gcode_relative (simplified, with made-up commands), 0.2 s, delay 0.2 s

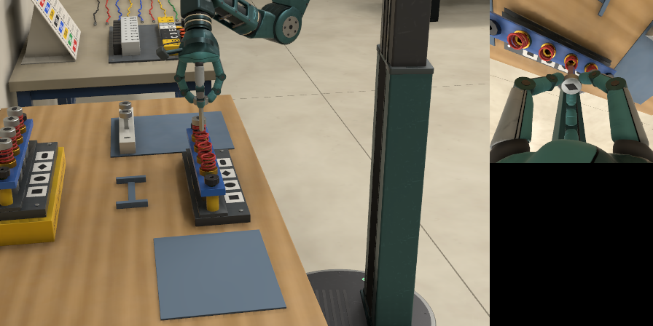R 394 322 1050, 0 -1 -100, 6 -100 1, 29, tips 0 -22 151, 20 11 151, -20 12 151. Base. Camera 270 2016 1627, 1 -92 -40, -100 -1 -1

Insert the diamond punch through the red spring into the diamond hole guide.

G91 G1 X0.2 Y0.1 Z-3.1 A0.3 B0.4 C0.0 S14.2
